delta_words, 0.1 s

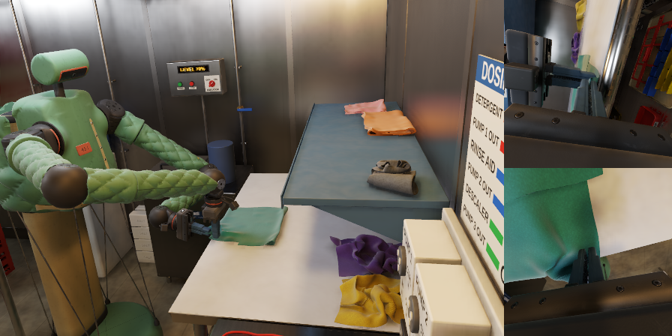R -186 730 1326, -5 100 1, -28 0 -96, 4. L -220 725 1340, 90 14 -41, -13 99 6, 2. Base. Camera 1646, -3 34 94, 100 8 0

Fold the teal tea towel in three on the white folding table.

R left 2 down 3 tipaway 0 open 3 L right 2 tipaway 0 close 2 B500500500
